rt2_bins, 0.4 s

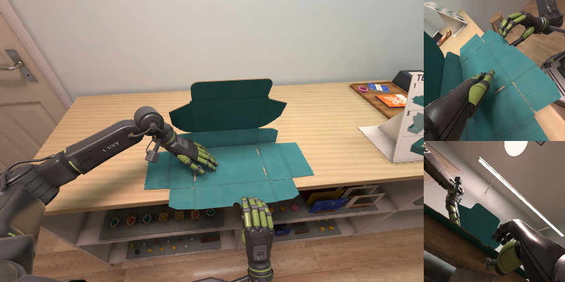R 358 -30 853, 95 29 -5, 5 2 100, 44, tips 15 17 124, 21 77 126, 4 77 125, -12 77 122, -28 79 109. L 445 182 857, -5 15 -99, -29 94 16, 30, tips 55 -103 75, 26 -143 97, 4 -154 101, -17 -145 97, -40 -123 85. Base. Head 12 46. Camera 100 17 1382, 68 14 -72, 20 -98 0

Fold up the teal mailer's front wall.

0 146 132 127 130 122 128 137 128 128 128 128 128 128 128 128 128 128 128 128 128 128 128 128 127 125 128 128 128 175 128 128 128 128 128 128 128 129 129 128 128 128 128 128 128 128 128 128 128 128
